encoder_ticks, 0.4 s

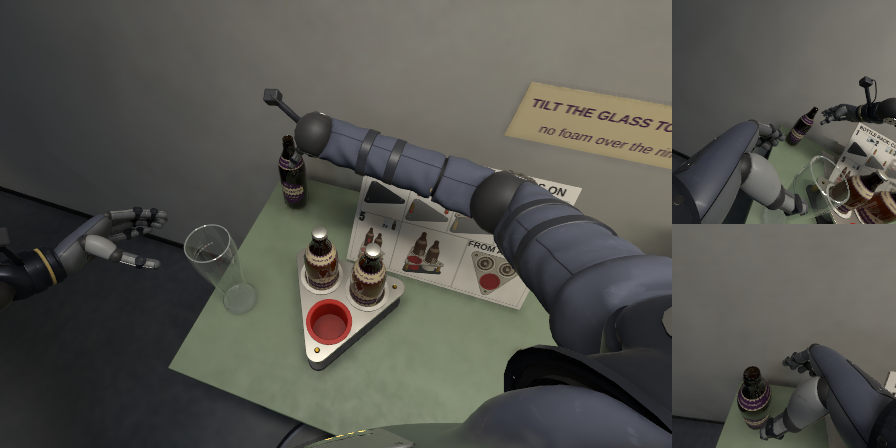R joints 55 25 -64 82 16 -75 112, 695 -142 1076, 37 31 -88, 64 -76 0, 89, tips 15 -6 125, 21 97 127, 4 100 126, -12 100 121, -27 97 106. L joints 39 64 -61 99 134 -25 -1, 518 177 1114, -13 -88 -46, -99 13 3, 88, tips 15 5 124, 21 -99 126, 4 -98 125, -12 -99 121, -28 -99 105. Torso joints 897. Base. Head -19 54. Camera 120 -23 1598, 55 -19 -81, -32 -95 0
2674,2338,1323,2981,2227,1190,3321,89,15,-6,125,21,97,127,4,100,126,-12,100,121,-27,97,106,2491,2775,1354,3175,3569,1761,2037,88,15,5,124,21,-99,126,4,-98,125,-12,-99,121,-28,-99,105,897,0,0,2048,1837,2667

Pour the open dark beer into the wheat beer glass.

2674,2338,1323,2979,2227,1191,3321,89,15,-6,125,21,102,125,4,100,126,-12,100,121,-28,100,105,2349,2669,1418,3092,3634,1751,1832,88,15,5,124,21,-99,126,4,-98,125,-12,-99,121,-27,-100,104,898,0,0,2048,1837,2667
